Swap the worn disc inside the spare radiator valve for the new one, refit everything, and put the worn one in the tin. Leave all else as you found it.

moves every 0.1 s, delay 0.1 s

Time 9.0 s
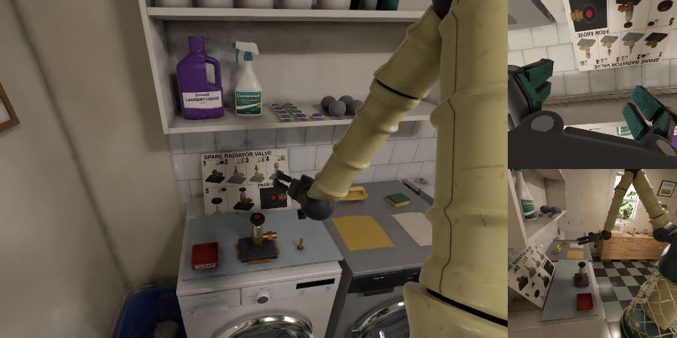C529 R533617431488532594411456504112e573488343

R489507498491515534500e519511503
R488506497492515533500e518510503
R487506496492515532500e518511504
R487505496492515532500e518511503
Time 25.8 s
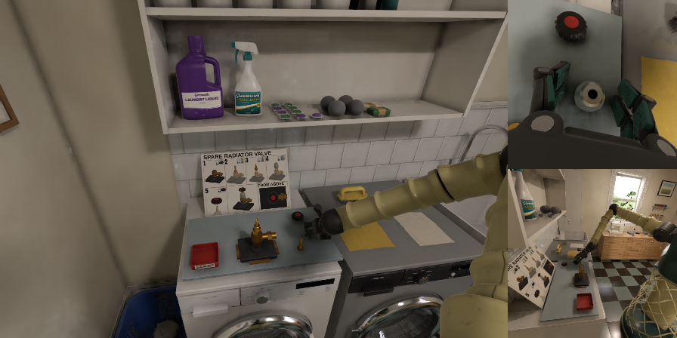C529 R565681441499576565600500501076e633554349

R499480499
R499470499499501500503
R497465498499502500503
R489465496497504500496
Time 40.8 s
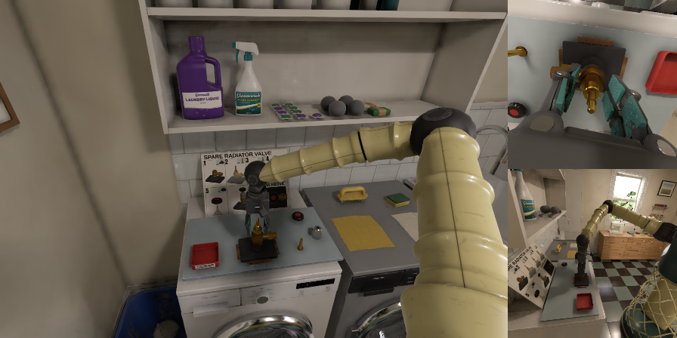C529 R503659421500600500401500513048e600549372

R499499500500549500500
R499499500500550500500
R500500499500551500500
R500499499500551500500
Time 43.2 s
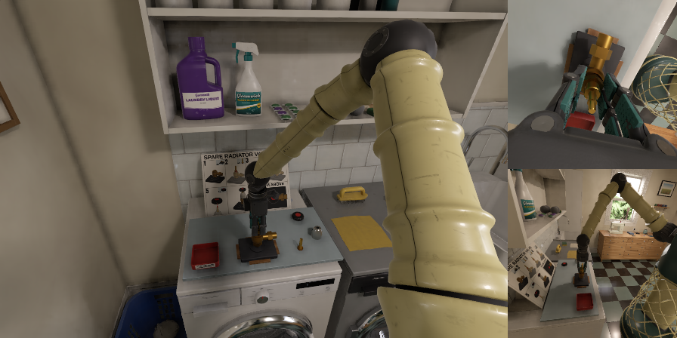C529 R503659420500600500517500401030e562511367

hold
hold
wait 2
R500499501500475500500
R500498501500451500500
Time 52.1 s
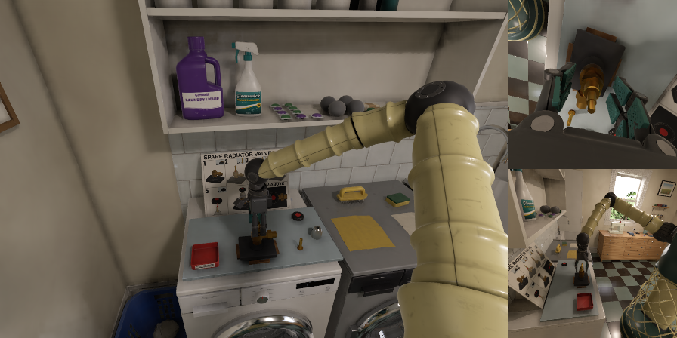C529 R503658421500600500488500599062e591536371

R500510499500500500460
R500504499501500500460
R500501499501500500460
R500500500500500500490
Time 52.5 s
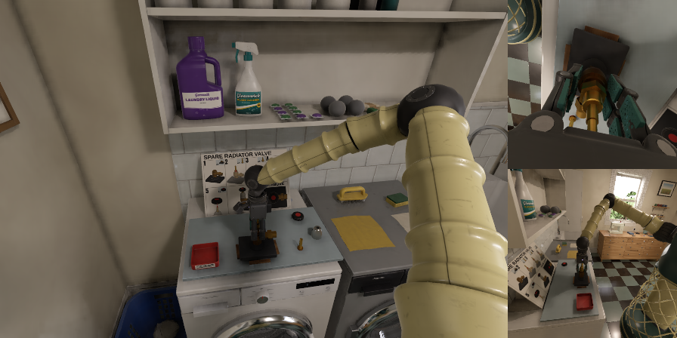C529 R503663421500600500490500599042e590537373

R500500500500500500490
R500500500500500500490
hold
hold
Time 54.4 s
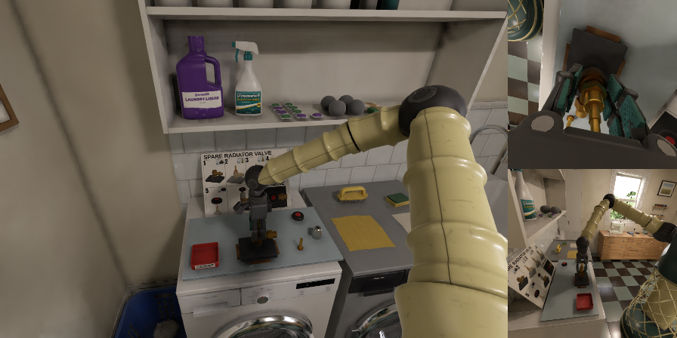C529 R503663420500600499486501599042e590538372

R499495499
R499498498
R500501498
R500504497
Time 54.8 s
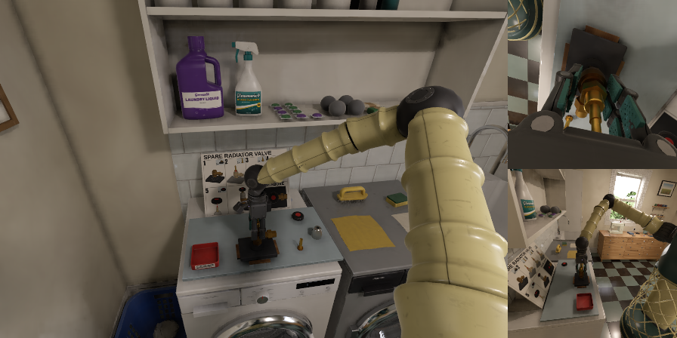C529 R503663421500600498485502599042e590538373

R499503501
R499505501
R499506501
R499507501
hold
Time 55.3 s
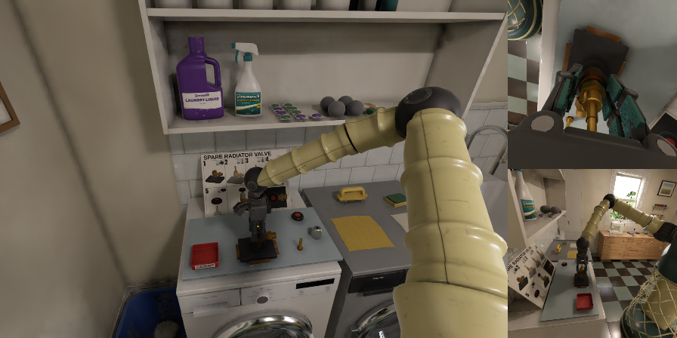C529 R503664421500600500485500599042e589539374

hold
R500504501
R500501500500500500514
R499501500500500500512
hold
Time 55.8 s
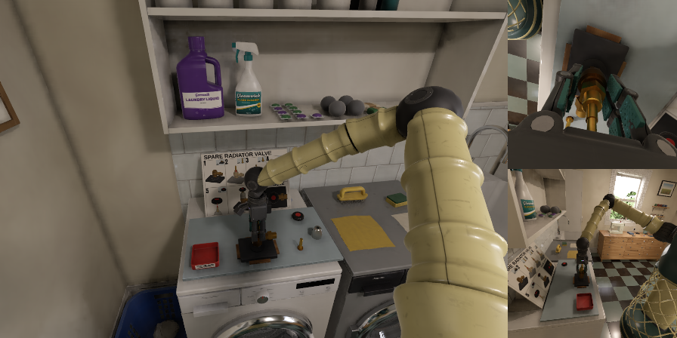C529 R503664420500600500485501599042e590539373

hold
hold
hold
hold
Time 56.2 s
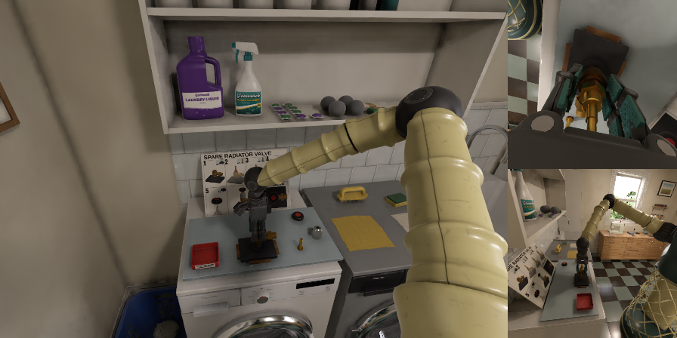C529 R503664421500600500485500599047e589539373

R501501499
R501498499
R501487499
R501479499501504500496
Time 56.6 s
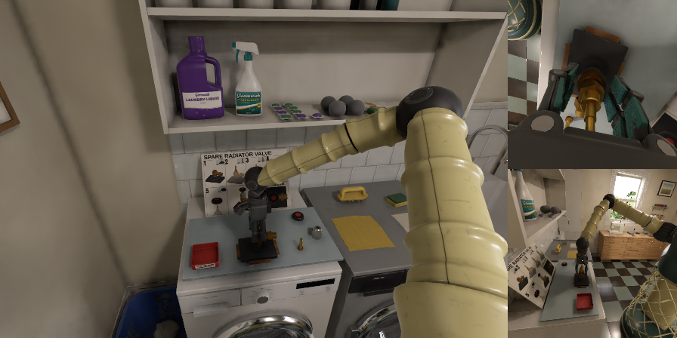C529 R503663421500600500485501599054e590539373

R501484498501522500500
R500494499500541500500
R499499500500550500500e487484498
R500500501500551500500
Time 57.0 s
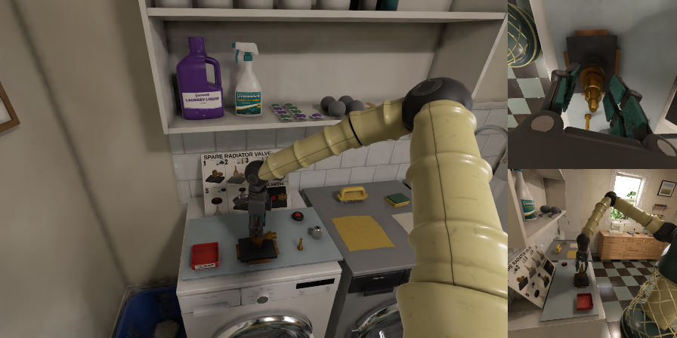C529 R503658421500600500527500596050e590534371

R500499499500552500500
R500499499500553500500
R500499500501553500500e481480497
R499500500501553500500
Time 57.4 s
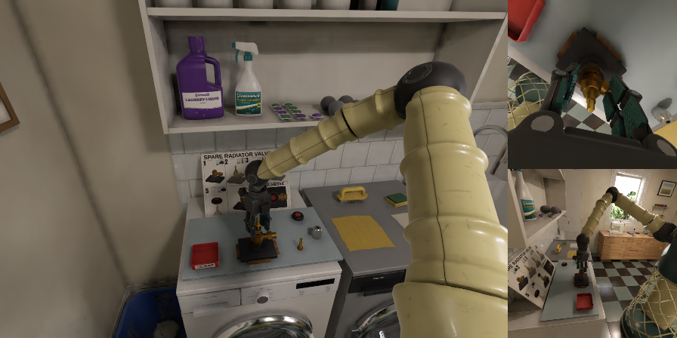C529 R503658421500600500589500546050e584527370

R499499499500553500500
R500499499500552500460e475480495
R500499500500535500460
R500499500500513500460
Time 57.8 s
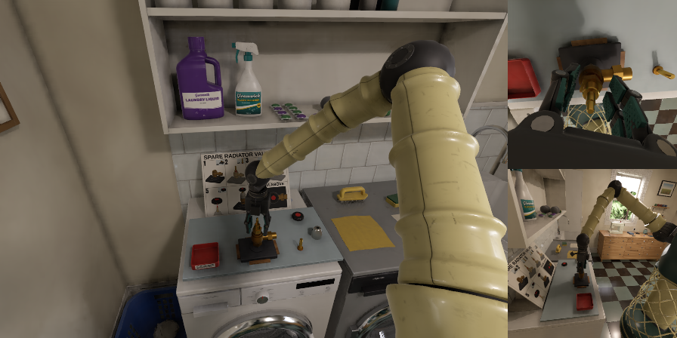C529 R503658421500600500596500471046e574518369

R500499500500502500462
hold
hold
R500498499500477499500
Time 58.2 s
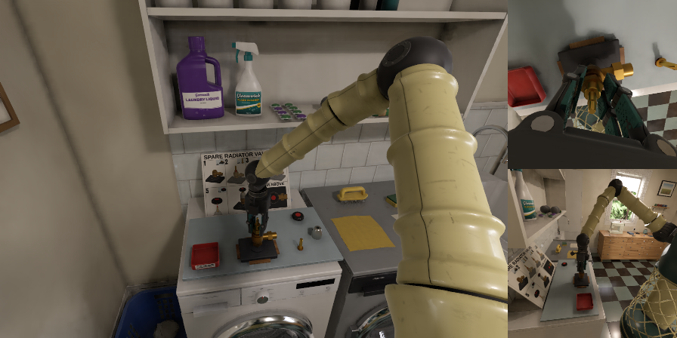C529 R503658421500600500594500465030e572517368

R500498499500454500500
R501497499500447500500
R501496499500446500500e522518503
R500496499499446500500
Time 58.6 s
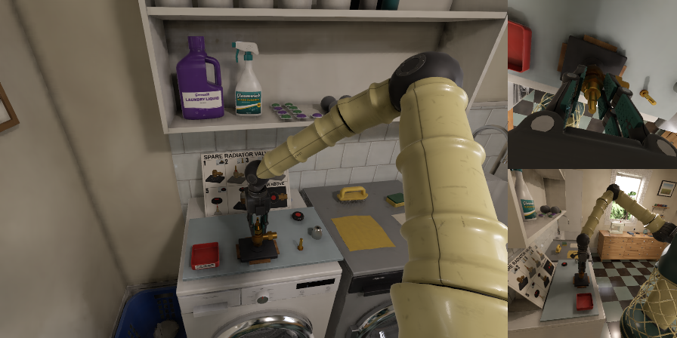C529 R503658420500600500596500529030e580523369

R500496499499446500500
R500496499500447500500
R501496499500449500500
R501496499500449500500
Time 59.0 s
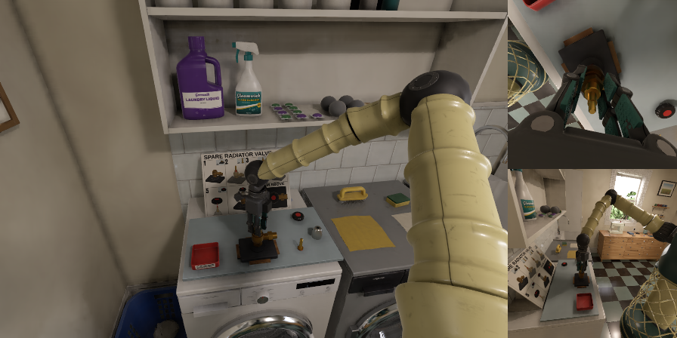C529 R503658420500600500544500590030e588531370

R501497500500449499500
R501497500500449499500
R501497500500449500500
R501497500500449499500
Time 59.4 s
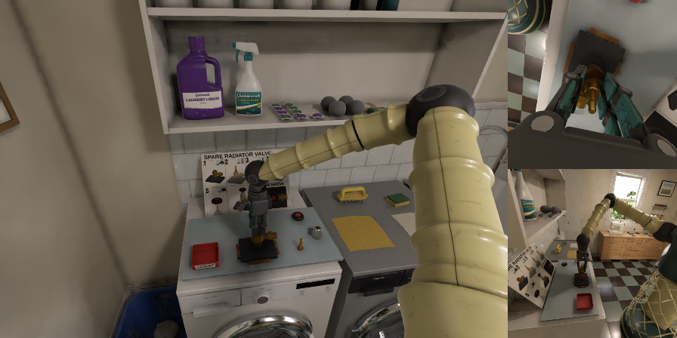C529 R503658420500600500469500595030e593537371

R501497500500449499500
R500497500499449499500
R500497501500449499500
R500497501500449500500
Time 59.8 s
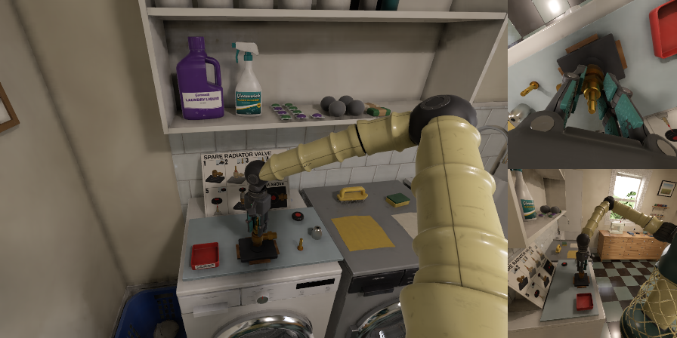C529 R503658420500600500416500554030e597542372

R500497501500449500500
R500497501500449500500
R499498501500449500500
R499498500500457500500
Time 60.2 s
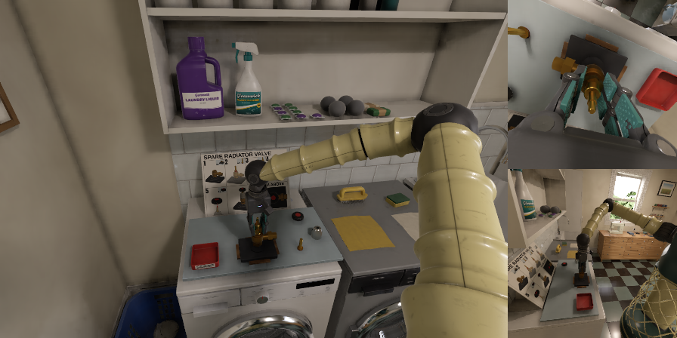C529 R503657420500600500405500469030e599546372

R499499500500477500500
hold
R499499500501499500500
hold
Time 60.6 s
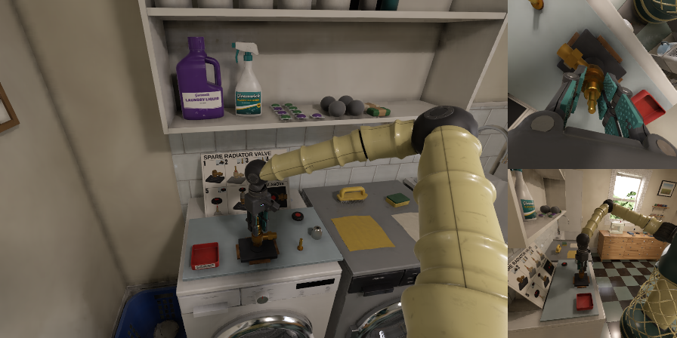C529 R503657420500600499418500442030e600548372

hold
R499498500
R499497500
R499497500
hold
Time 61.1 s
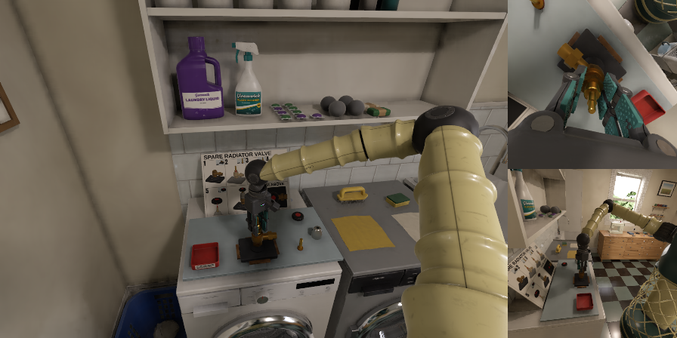C529 R503657420500600500419500442030e600548372

hold
R499492499
R499485499
R499479499
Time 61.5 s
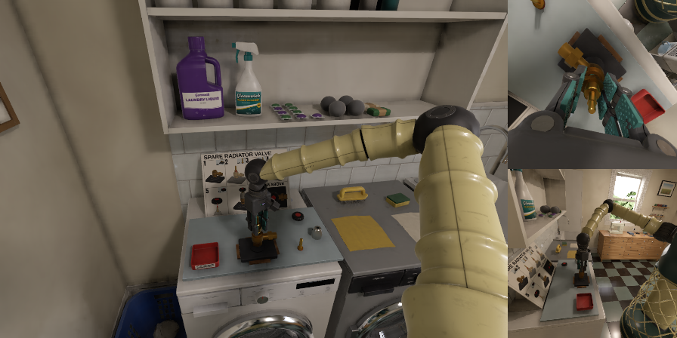C529 R503656420500600500419500442030e601547371

R500477499
R500484499
hold
hold
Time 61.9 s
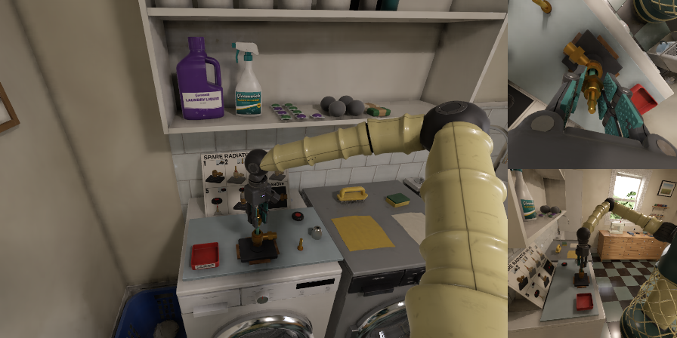C529 R503647421500600500419500442030e603545370

hold
R505498505500505500500
R512497510500512500500
R520502516500520500500
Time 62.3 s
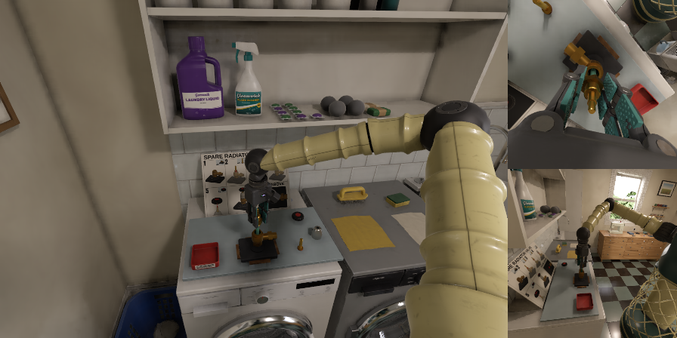C529 R504647421500600500417500445030e603545369

R525509520500528500500
R525513521500534500500
R524514520501537499500
R522514519501538499500
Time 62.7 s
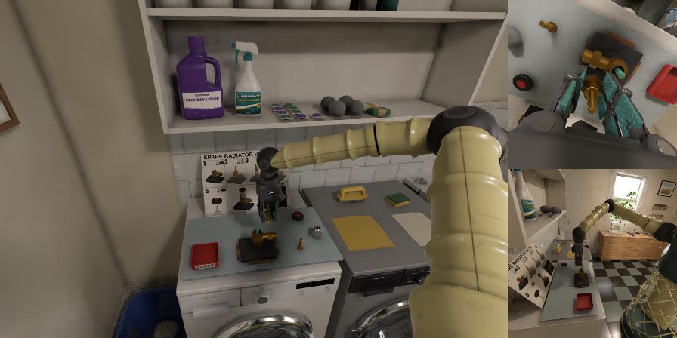C529 R514651430499600499402499482030e607547368

R521515517501538500500
R521517517501538500500e500503501
R521519517500538500500e498503502
R519522516501538500500e497505503
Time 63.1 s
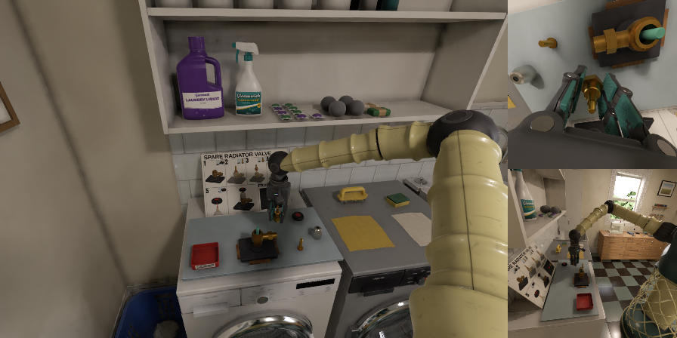C529 R524659438500600500409500540030e607549368

R518525514501537500500e496506504
R515528512501533500500
R512530509501527500500
R506527505501517500500
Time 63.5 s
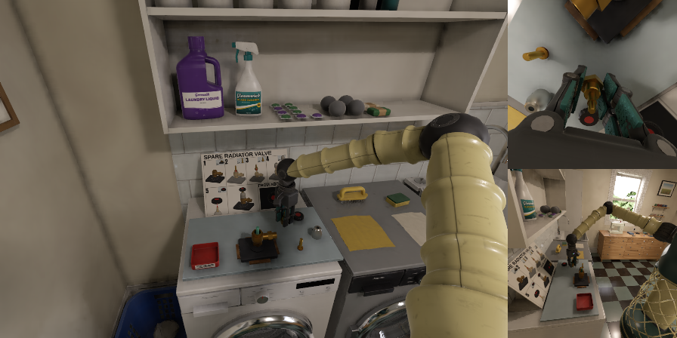C529 R533670445500600500444500583030e605552370

R501521501500507500500
R499514499500502500500
R499509498
hold
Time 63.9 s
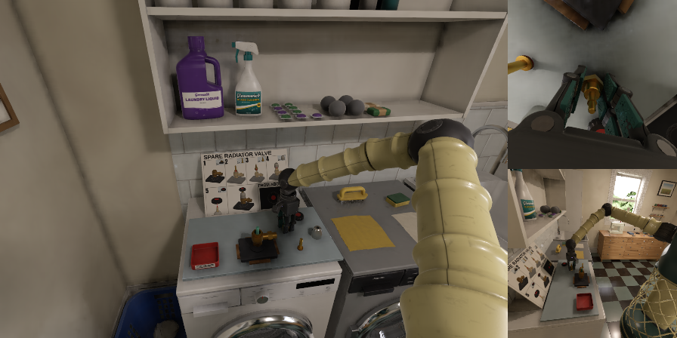C529 R534681446500600499458501591030e602556373

R500504499
hold
hold
R500504499500500500532
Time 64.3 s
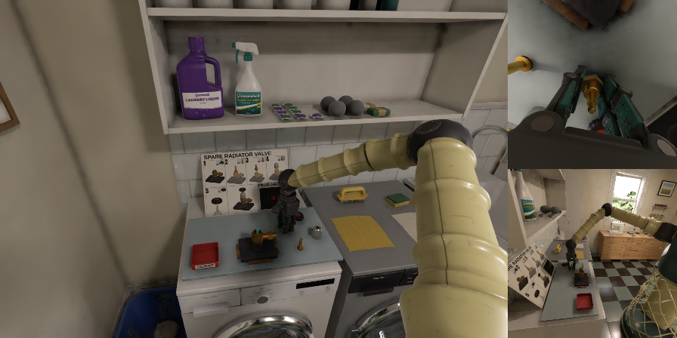C529 R534681446500600500458500591030e602556373

hold
hold
hold
hold
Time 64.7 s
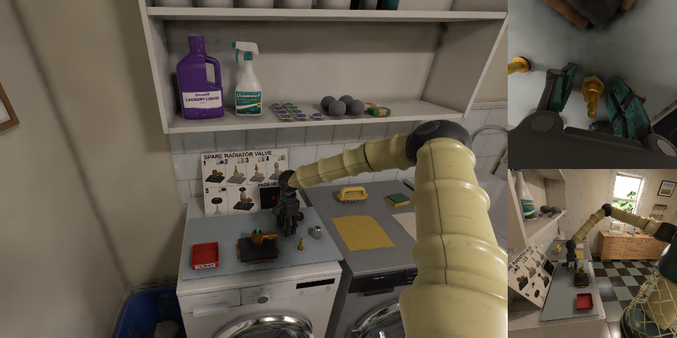C529 R534682446500600500459500591062e602556373

hold
R499492499
R499479500
R500466500
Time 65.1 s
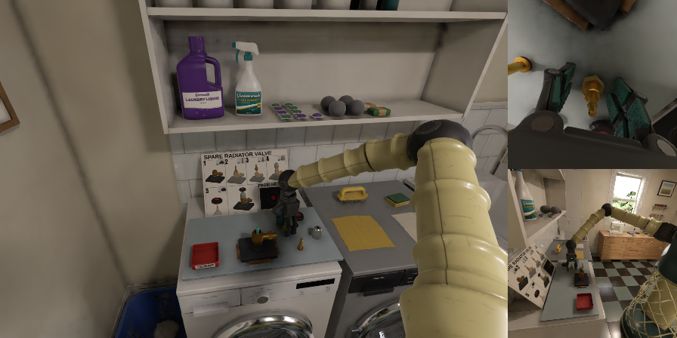C529 R534681446500600500458500591062e602556373

R500459498
R495459496499506502503
R489463492498518507503
R483469487497528511494
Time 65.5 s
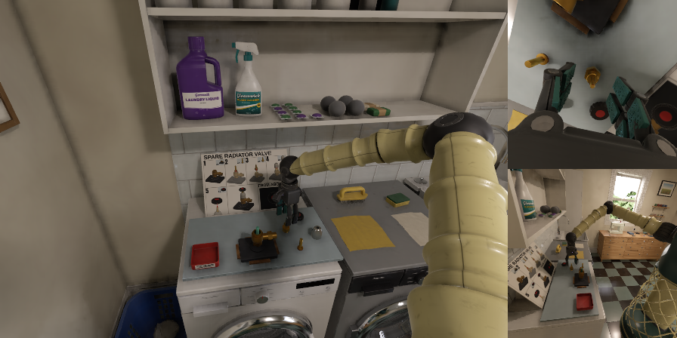C529 R534664446498600500462500592065e607550369

R479474484497535514500
R476478483499538515493
R477481483502538515500
R479484484504535514500
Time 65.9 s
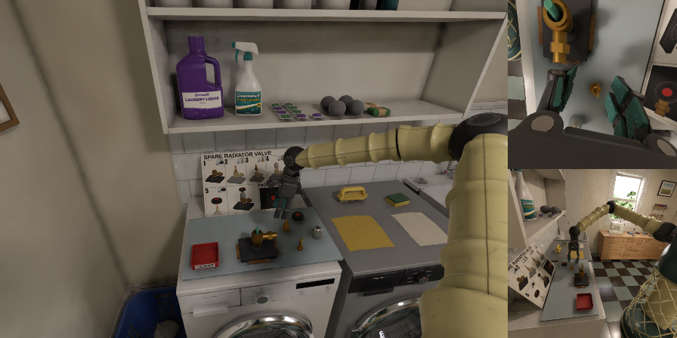C529 R525652439479598503512499599057e617549361

R482488486505529512500e516494485
R484491489505525510500e504483490
R485491490505524509497
R485492489505523507500
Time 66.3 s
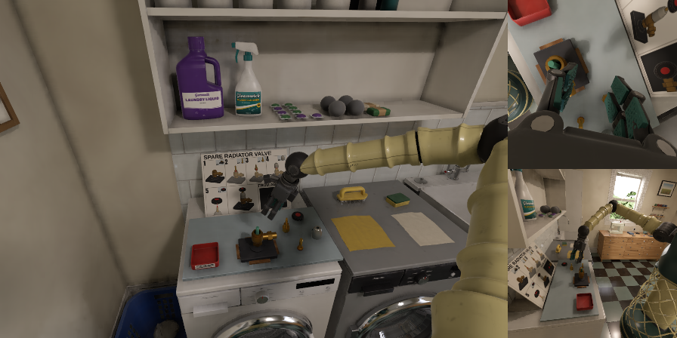C529 R517647434467592523556499583057e624545355

R486493488506521506500e500495498
R486494489506520506500e508515500
R486495489506521506500e509525503
R484498488507522505500e498523510
